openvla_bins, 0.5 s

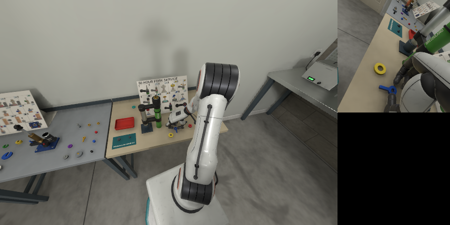R 53 129 908, 0 67 74, -100 -1 1, 14, tips 24 42 155, 24 92 157, 9 61 104, -14 56 91, -30 55 84. Base. Head -23 48. Camera 1521, 0 -67 -74

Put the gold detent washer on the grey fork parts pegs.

126 100 98 128 128 128 26 128 128 128 128 128 128 128 128 128 128 128 129 128 128 128 128 128 128 128 128
